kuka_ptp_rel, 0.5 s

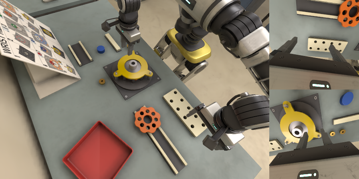R joints 101 17 -96 110 -81 85 -95, 347 -6 116, 0 -1 -100, 12 -99 1, 43. L joints -34 70 51 125 -95 112 -160, 269 434 115, 0 0 -100, 0 -100 0, 110. Torso joints 364. Base. Camera 547 384 566, -27 -37 -89, -89 45 8

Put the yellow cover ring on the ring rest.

R: PTP_REL {A1 -0.17, A2 -1.91, A3 0.16, A4 -2.12, A5 0.07, A6 0.13, A7 -0.18}
